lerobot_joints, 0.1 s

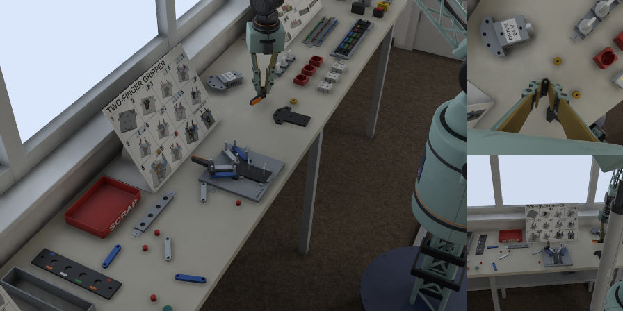R joints 11 48 111 0 21 44, 747 -133 860, 1 0 -100, -82 -57 -1, 18. Torso joints 192. Base. Camera -1 1554 2105, 35 -68 -65, -89 -46 0
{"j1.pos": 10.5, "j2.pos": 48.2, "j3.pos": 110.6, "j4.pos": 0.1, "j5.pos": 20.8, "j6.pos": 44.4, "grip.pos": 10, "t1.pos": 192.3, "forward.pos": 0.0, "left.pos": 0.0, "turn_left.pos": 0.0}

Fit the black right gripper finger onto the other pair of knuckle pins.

{"j1.pos": 7.1, "j2.pos": 47.1, "j3.pos": 111.8, "j4.pos": 0.5, "j5.pos": 21.3, "j6.pos": 57.4, "grip.pos": 0, "t1.pos": 192.2, "forward.pos": 0.0, "left.pos": -0.1, "turn_left.pos": 0.0}
